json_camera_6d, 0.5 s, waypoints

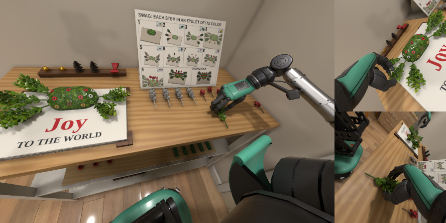R 236 -11 481, -17 59 79, -96 8 -27, 46, tips 15 22 124, 24 81 125, 6 83 125, -10 40 63, -21 39 58. L -465 -53 271, -13 57 81, -21 79 -58, 22, tips 15 -28 124, 24 -65 126, 6 -65 125, -10 -40 66, -22 -39 60. Base. Head -30 36. Camera 1159, 14 -63 -76
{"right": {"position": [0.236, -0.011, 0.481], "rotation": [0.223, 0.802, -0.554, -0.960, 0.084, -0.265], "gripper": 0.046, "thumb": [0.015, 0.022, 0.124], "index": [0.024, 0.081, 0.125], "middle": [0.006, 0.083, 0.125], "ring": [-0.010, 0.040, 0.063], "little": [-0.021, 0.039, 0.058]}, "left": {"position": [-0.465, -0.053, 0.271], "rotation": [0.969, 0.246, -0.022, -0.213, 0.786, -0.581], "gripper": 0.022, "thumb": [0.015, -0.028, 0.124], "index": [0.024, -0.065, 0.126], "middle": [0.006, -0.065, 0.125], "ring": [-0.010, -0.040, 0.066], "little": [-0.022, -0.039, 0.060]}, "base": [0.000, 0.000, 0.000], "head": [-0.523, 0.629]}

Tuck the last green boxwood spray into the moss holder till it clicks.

{"right": {"position": [0.241, -0.034, 0.453], "rotation": [0.224, 0.794, -0.564, -0.961, 0.085, -0.262], "gripper": 0.030, "thumb": [0.016, 0.038, 0.121], "index": [0.023, 0.072, 0.124], "middle": [0.006, 0.074, 0.124], "ring": [-0.010, 0.042, 0.057], "little": [-0.021, 0.040, 0.054]}, "left": {"position": [-0.464, -0.054, 0.271], "rotation": [0.969, 0.247, -0.021, -0.213, 0.786, -0.581], "gripper": 0.022, "thumb": [0.015, -0.028, 0.124], "index": [0.024, -0.066, 0.125], "middle": [0.006, -0.065, 0.125], "ring": [-0.010, -0.040, 0.066], "little": [-0.021, -0.039, 0.060]}, "base": [0.000, 0.000, 0.000], "head": [-0.521, 0.629]}
